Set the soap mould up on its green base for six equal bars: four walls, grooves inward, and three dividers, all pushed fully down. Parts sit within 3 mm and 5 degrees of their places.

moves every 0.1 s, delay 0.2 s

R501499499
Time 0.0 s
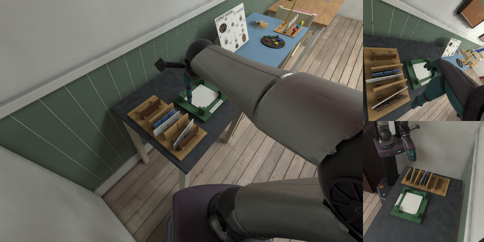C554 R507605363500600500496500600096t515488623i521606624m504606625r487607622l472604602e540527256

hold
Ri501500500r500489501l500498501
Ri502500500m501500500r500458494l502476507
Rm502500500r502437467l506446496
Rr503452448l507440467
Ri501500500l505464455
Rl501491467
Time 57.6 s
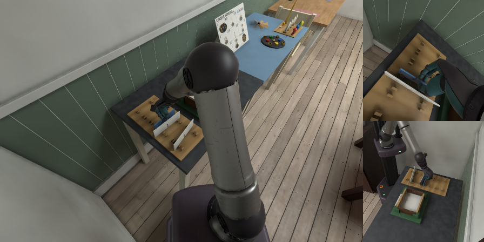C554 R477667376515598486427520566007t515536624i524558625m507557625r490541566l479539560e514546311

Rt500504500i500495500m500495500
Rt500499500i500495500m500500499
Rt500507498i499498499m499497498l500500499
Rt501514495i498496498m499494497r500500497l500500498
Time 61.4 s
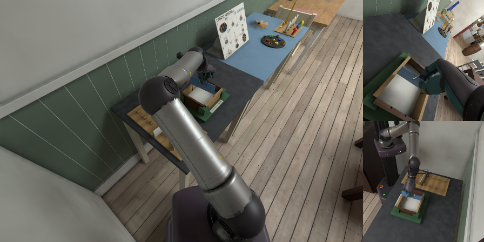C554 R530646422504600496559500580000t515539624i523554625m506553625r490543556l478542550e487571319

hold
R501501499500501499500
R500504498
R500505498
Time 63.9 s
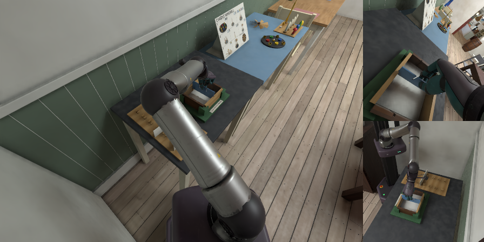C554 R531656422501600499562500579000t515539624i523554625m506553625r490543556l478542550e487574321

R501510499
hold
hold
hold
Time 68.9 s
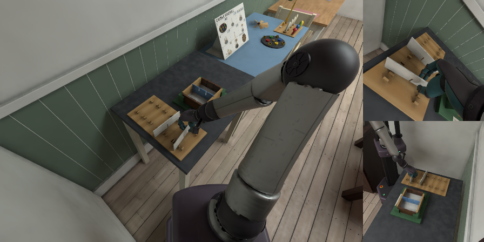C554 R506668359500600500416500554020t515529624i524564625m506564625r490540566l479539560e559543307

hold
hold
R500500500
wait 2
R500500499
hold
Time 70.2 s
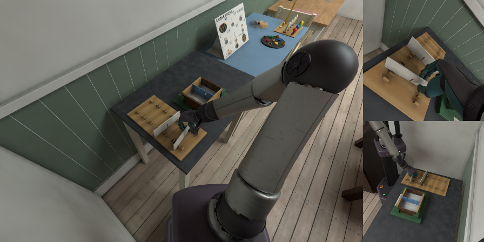C554 R506669359500600500416500554015t515532624i524561625m506562625r490540566l479539560e560543308

Rt500504500i500495500m500495500
Rt500504500i500494500m500495500
Rt500505500i500494500m500495500
Rt500503499i499498499m500499499
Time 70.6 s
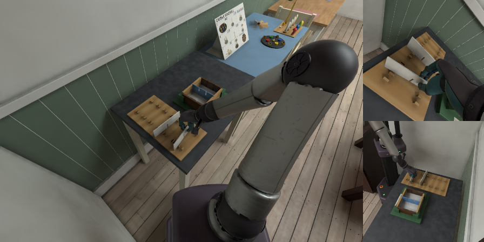C554 R506669359500600500416500554003t515537625i524555626m506555626r490540566l479539560e560543308

Rt501509497i498496498m500497498r500500499l500500498
Rt501516493i498494496m500494496r500500497
R501496499t502517493i498492496m499493496l501500497
R501489499i498491497m499492496r500500497
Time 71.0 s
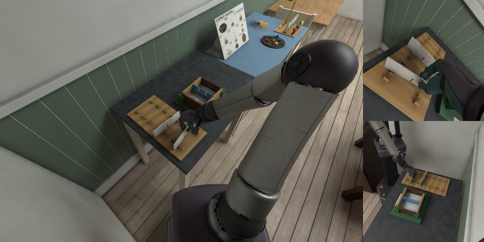C554 R506669359500600500416500554000t515539624i523554626m506554625r490540565l479539559e560543308

R500481499i498491497r500500497l501501498
R500473499r500500497l500500498
R500465499r500500497l500500498
R501457499
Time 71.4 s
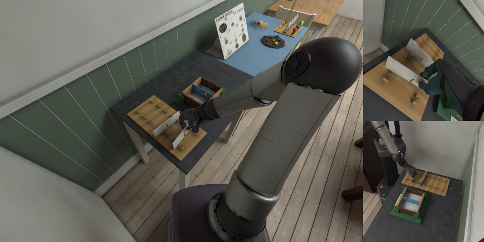C554 R506663359500600500416500554000t515540624i523554626m506553625r490540561l479540555e555539303

R500457499t501516494r500501497l500501498
R500464499
R501476499
R501488499r499501499l500501498
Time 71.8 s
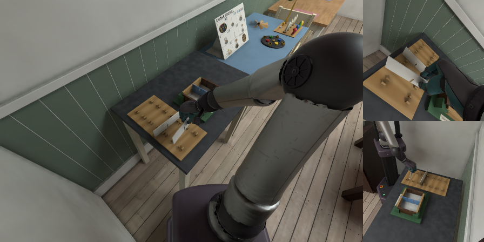C554 R506650360500600501416500554000t515539624i523553626m506553625r490540558l479540553e548533293

hold
hold
Rr500502499
hold
R504499505
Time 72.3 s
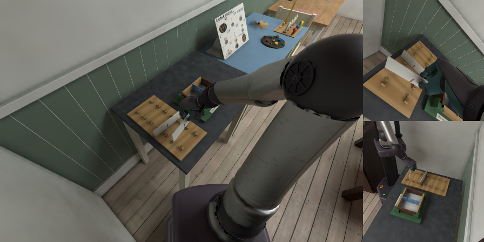C554 R506646359500600500416500554000t515539624i523553626m506553625r490542556l478542551e546531288

R509499515500501501500
R517499531500502502500
R525499547499502503500
R532498558500503503500
R535498563500503503500
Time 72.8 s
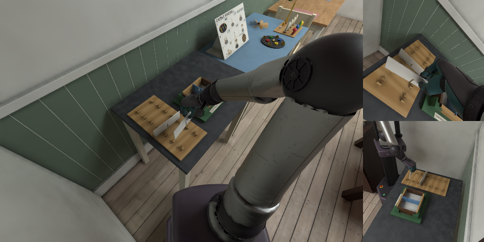C554 R509646364499600500416499555000t515539624i523553626m506553625r490543556l478542551e547533291

R536499564500504502500e511524541
R535499564500503502500e509527542
R535499564500503502500
R535498564500504503500
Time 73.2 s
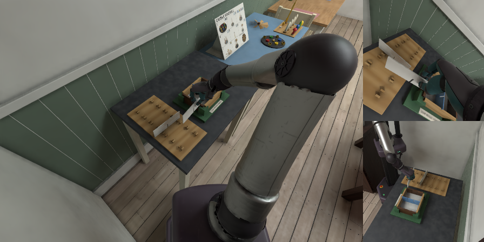C554 R520646386496600499418497558000t515539624i523553626m506553625r490543556l478542551e552540305

R534498561500504503500
R531499557
R525502546500502502500
R518506532
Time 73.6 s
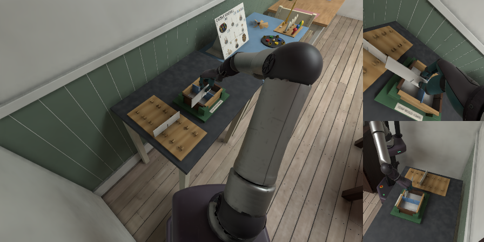C554 R532645409492600499421495561000t515539624i523553626m506553625r490543556l478542551e556551319

R510507518501502501500
R505504508501501500500
hold
hold
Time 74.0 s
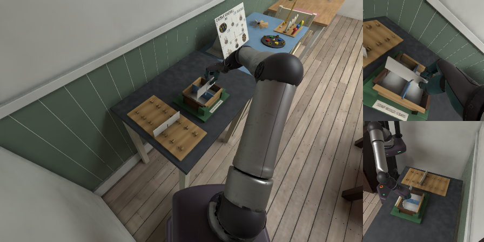C554 R539647422491600498422494563000t515539624i523553626m506553625r490543556l478542551e558562328

hold
hold
hold
R499498498
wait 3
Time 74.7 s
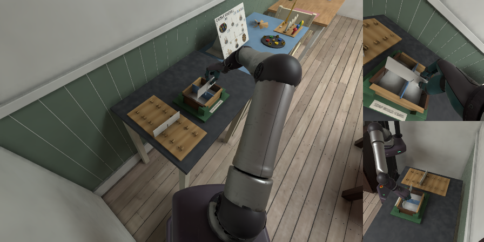C554 R539648423491600499423494563000t515539624i523553626m506553625r490543556l478542551e559562329

hold
R501503499500500501500
R501506499
R501508499
R500507499500500501500
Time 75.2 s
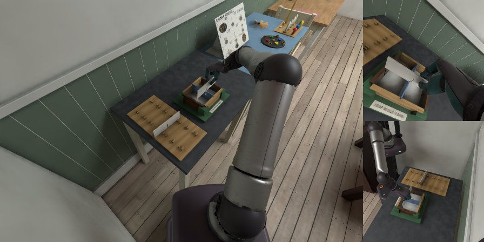C554 R539647423491600499423493563000t515539624i523553626m506553625r490543556l478542551e559562329

R500505499
R500505499
R500504499
R501504499
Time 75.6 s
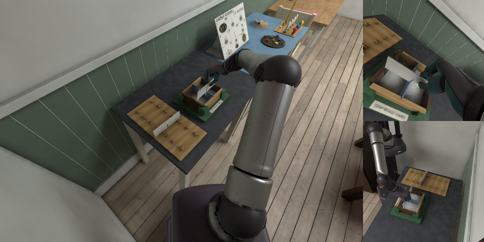C554 R539651423489599499423492563000t515539624i523553626m506553625r490543556l478542551e560564330

hold
R502501500t501515495i498490496m500493497
R501501500
R500503499501500499500
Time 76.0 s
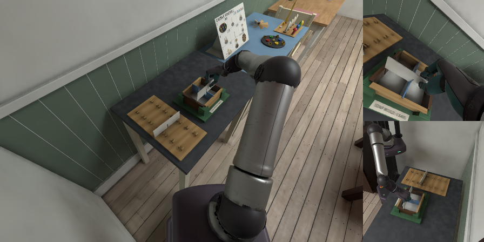C554 R539652423489599499423492563000t515539624i523553626m506553625r490543556l478542551e560565330

R499505498
R499505498502500499500
hold
hold
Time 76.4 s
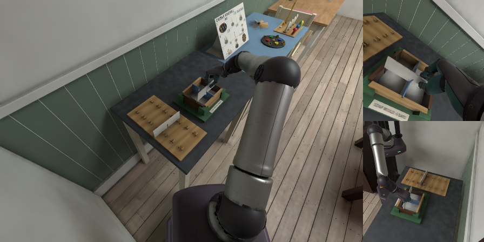C554 R539653423490599499423493563000t515539624i524553625m507553625r490543556l478542551e560565330

hold
R499503498502500498500
R498508497503500496500
R498513497
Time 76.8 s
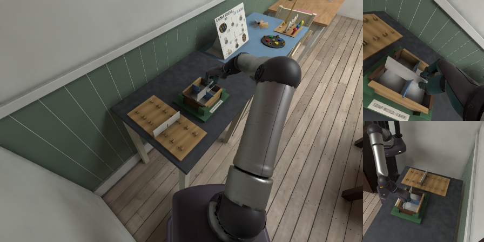C554 R539654423491600501423492563000t515539624i524553625m507553625r490543556l478542551e560565330

R499516498
R500516499
R500515499
R500512499
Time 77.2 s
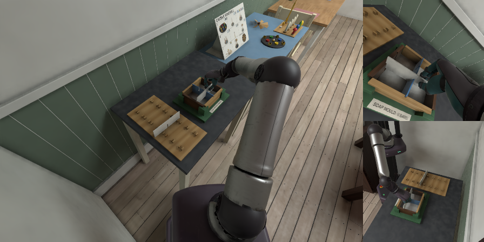C554 R539659423494600503422493563000t515539624i524553625m507553625r490543556l478542551e560565330

R500510499
R500506499t502516494i498491496
hold
hold
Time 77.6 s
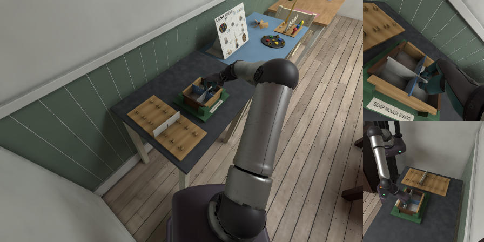C554 R539664423494600503423493563000t515539624i524553625m507553625r490543556l478542551e561567332

R500501499t501508497i499495498m499497498
Rt499500500i499500500m500499500
Rt500498500i500502500m500502500
Rt500496500i500504500m500504500
Rt500491500i501511500m500511500r500499502l500499501
Rt500491500i500510500r500497503l501497503
Rt500495500i500506500m500506500r500499505l501498505
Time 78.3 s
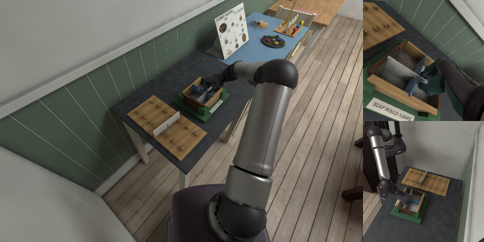C554 R539664423494600503423493563004t515536624i524555625m506555625r490543556l478542551e561568332

Rt500499500r500499504
R500492499l500500502
R500480499r500500502l500500502
R495470495499501498500r500500502e486481491
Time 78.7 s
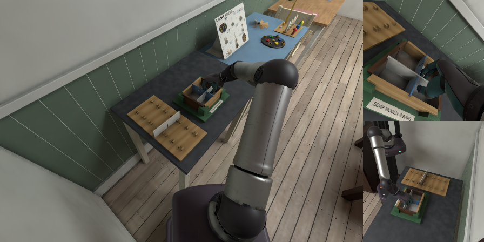C554 R539664423494600503422493563021t515529624i524565625m506565625r490541561l479539555e561568332

R486466487498501495500r500500502l501500502e475472486
R471472474497502494500r500500502e470466480
R458483462498502496500r500500502l500500502e473464475
R449493452499503498500r500500502
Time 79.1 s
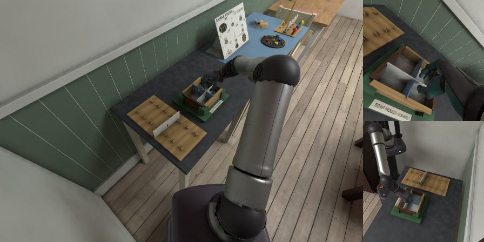C554 R537656421496600502423496563021t515529624i524565625m506565625r490541563l479539557e557562329

R445498448499503499500
R444499447499503500500
R444500448500503500500
R444499448500503500500
